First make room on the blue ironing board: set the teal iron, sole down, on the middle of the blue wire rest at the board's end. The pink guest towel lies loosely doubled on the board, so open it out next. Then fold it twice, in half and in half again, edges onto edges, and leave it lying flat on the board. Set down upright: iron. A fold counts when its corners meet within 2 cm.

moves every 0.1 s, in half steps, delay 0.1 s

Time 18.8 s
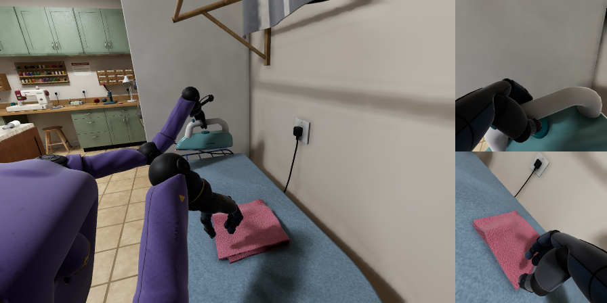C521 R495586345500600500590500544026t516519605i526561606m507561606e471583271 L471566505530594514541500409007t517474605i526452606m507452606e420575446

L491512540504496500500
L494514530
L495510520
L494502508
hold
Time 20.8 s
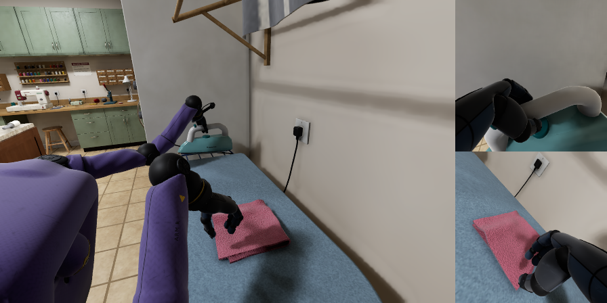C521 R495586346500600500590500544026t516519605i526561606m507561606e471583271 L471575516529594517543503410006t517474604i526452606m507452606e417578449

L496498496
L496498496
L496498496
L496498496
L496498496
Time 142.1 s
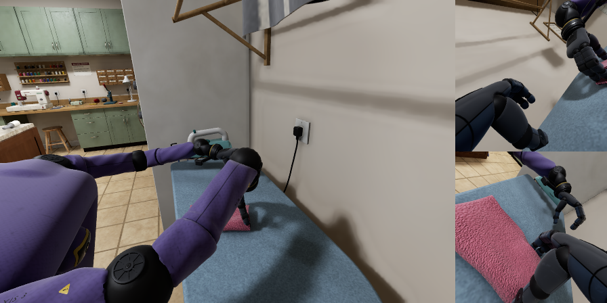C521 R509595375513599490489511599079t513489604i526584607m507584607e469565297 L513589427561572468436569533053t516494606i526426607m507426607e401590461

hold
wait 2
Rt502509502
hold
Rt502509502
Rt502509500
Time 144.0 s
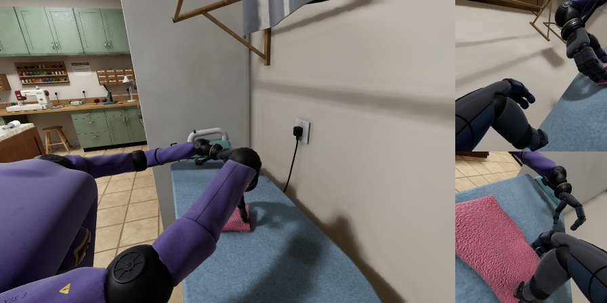C521 R509596376513599493488509599063t515505606i526584607m507584607e469565296 L513589427561572468436569533053t516494606i526426607m507426607e401590460

R498498501504500499500
R498500501506500501500
R498500501
R498498501502500500500
hold
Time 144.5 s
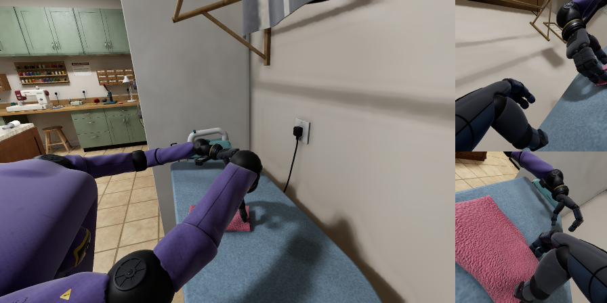C521 R509596377512599497488505599063t516505606i526584607m507584607e469567296 L513590427561572468436569533053t516494606i526426607m507426607e401590461

R497498497
hold
R497496497
R497484497502498500500
R499470498
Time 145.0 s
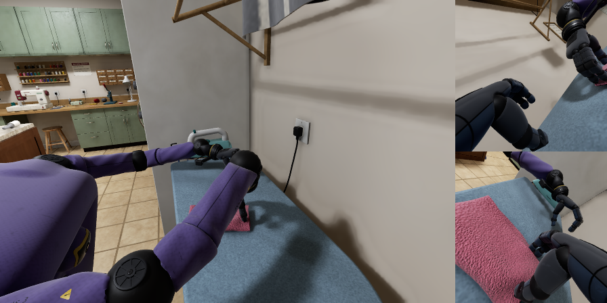C521 R509596377512599497488505599063t515505606i526584607m507584607e469567296 L513590427561572468436569533053t516494606i526426607m507426607e401590461

R503458497
R507450496
R510448494
R505468495
hold
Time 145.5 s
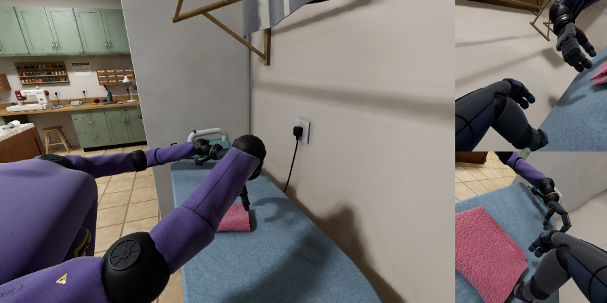C521 R511585377512599498487504599063t515505606i526584607m507584607e468561299 L513589427561572468436569533053t516494606i526426607m507426607e401590461

hold
Rt500501500i500498500m500498500
Rt502514500i500486500m500486500
Ri500487500m500487500
Ri500489501m500489501
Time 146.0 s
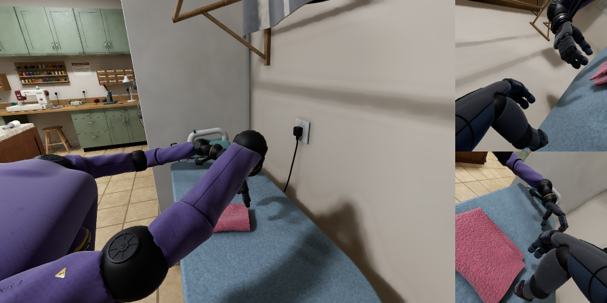C521 R511584377512599498487504599050t516511606i526577607m507577607e467560300 L513590427561572468436569533053t516494606i526426607m507426607e401590461

Ri500491501m500491501
Ri500491501m500491501
Ri500490500m500490500
Ri500490499m500490499
Ri500491499m500491499
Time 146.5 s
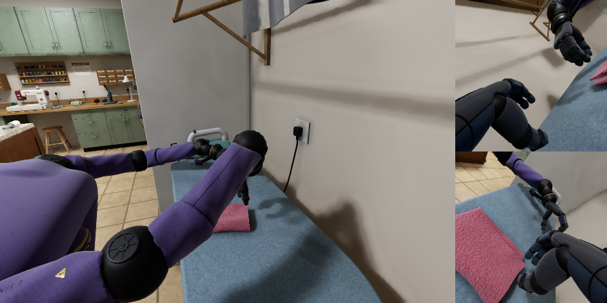C521 R511584377512599498487504599027t517519606i526562608m507562608e467560300 L513590427561572468436569533053t516494606i526426607m507426607e401590461

hold
Ri500496499m500496499
hold
R494500501500498498500
R488510516498492491500
R480520532496486483500
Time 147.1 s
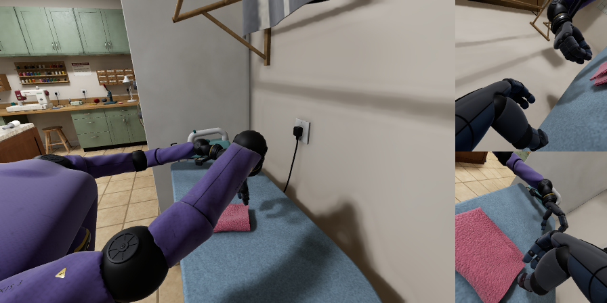C521 R511584377513599498487504599019t517519606i526553606m507553606e467560300 L513589427561572468436569533053t516494606i526426607m507426607e401590461

R476524542495482478500
R478524540495482478500
R484522523497488485500e494502517
R492516506e499500504
R498512500e499504504
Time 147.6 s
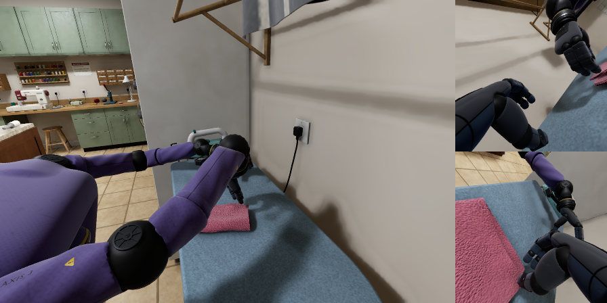C521 R507591387529596497475511596019t517519606i526553606m507553606e466562305 L513590427561572468436569533053t516494606i526426607m507426607e401590460

R496514499
R496508499
hold
hold
hold
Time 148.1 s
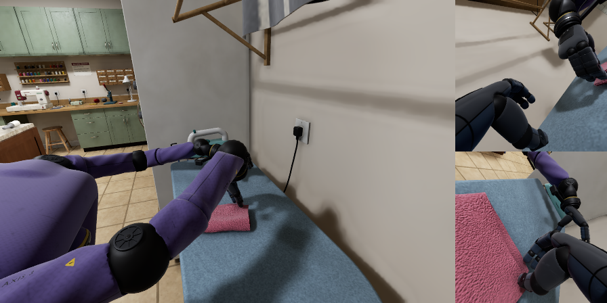C521 R507594387530595497475511596019t517519606i526553606m507553606e466563305 L513589427561572468436569533053t516494606i526426607m507426607e401590461

R499506498496502499500
R498514500494504499500
R496512499e495498511
R497508497e498494508
R499502498500500500500
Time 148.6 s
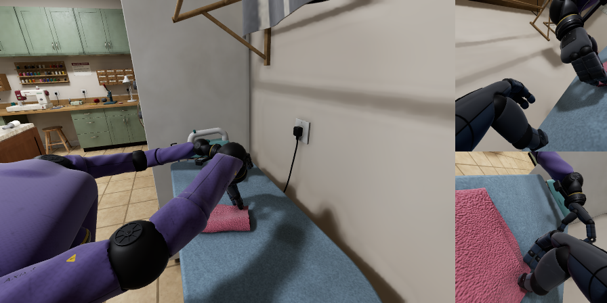C521 R507597387530595494476514596019t517519606i526553606m507553606e465562306 L513590427561572468436569533053t516494606i526426607m507426607e401590461

R499500498
hold
R497498495
hold
hold
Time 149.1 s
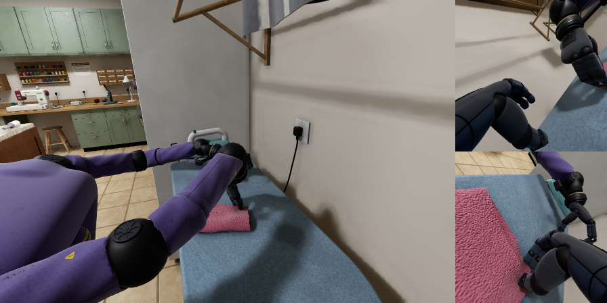C521 R507597387530595493476514596019t517519606i526553606m507553606e465562306 L513590427561572468436569533053t516494606i526426607m507426607e401590460

Rt501508500
Rt501512500
hold
Rt502511499
hold
hold
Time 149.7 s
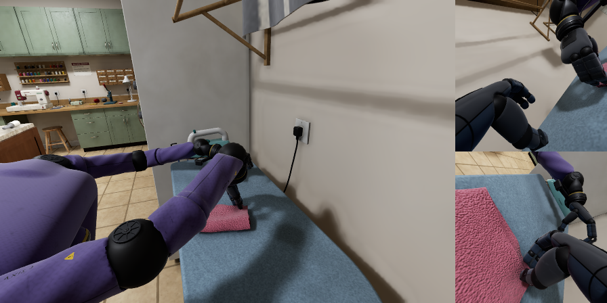C521 R507597387530595493476514596010t517527606i526553606m507553606e465562306 L513589427561572468436569533053t516494606i526426607m507426607e401590460

hold
hold
hold
Rt503512496
hold
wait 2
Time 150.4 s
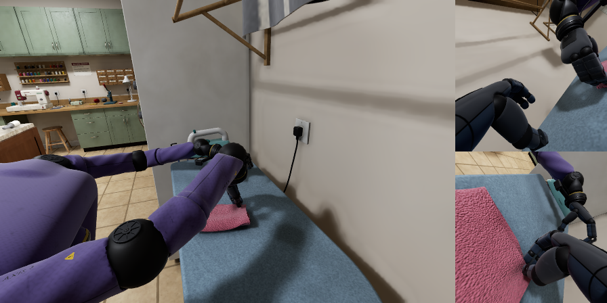C521 R507597387530595493476514596001t519537604i526553606m507553606e465562306 L513590427561572468436569533053t516494606i526426607m507426607e401590461

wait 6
R497496497
hold
R496494499
R496490499500500498500
R497476497
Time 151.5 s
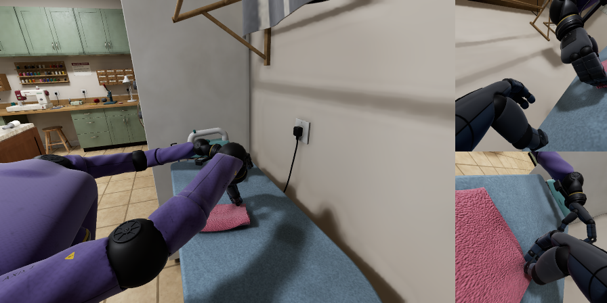C521 R507597388530595493476514596000t520540603i526553606m507553606e465562306 L513590427561572468436569533053t516494606i526426607m507426607e401590461

R499464494
R502458482503502503500
R505458468507506506500
R509460463509508506500
R507468471507506506500
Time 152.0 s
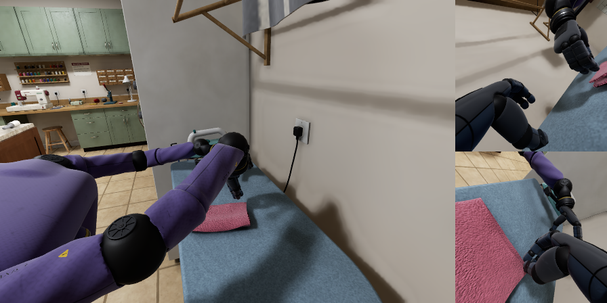C521 R507588385528596495478511597000t520541602i526553606m507553606e466558304 L513589427562572468436569533053t516494606i526426607m507426607e401590461

R502482484
hold
R497498497
R496494493502502500500t496480503i500506500m500506500 L493490496501500502500t500505500i500496500m500496500
R491482477505508505500t497473503i500517500m500514500 L481468496504498507500
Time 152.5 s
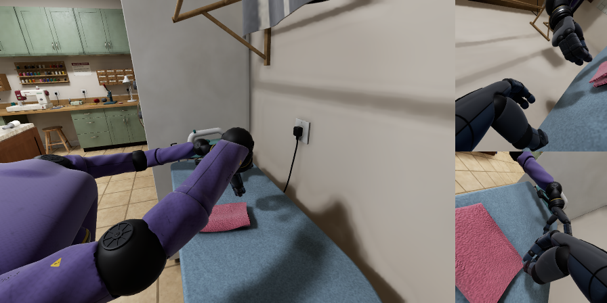C521 R509584381526597497480508598000t520541602i526553606m507553606e467557300 L513590427561572468436569533053t516494606i526426607m507426607e401590461

R488470462506516508500t497459503i500526501m500528500 L468448497507496514500i500496500m500496500
R487464458508518508500i500525500 L464440496509496516500
R485468458508518510500t499480499m500516499 L460446495509494516500
R481478448506522510500m500507499 L449466488508492518500
R477486437506528510500t500497499 L439482482508490520500
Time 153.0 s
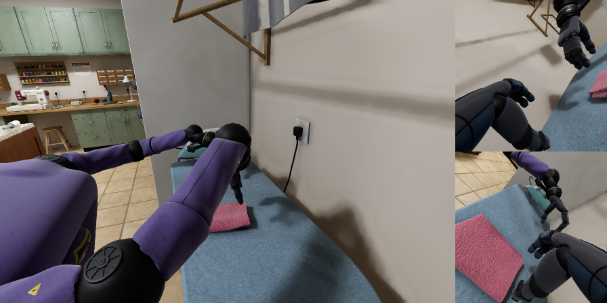C521 R506578373519598500493501600066t517500606i526581607m507581607e470555288 L506578426554580474427559535061t516498606i526421607m507421607e397579465

R474490433506530510500i500501500 L435488479507490522500
R474490433504530509500e497490425 L437488479507490522500
R476490435504530509500 L437488479508490520500
R474488434506530510500 L435488481510490521500e484470507
R474490434506528510500 L437488481509490523500
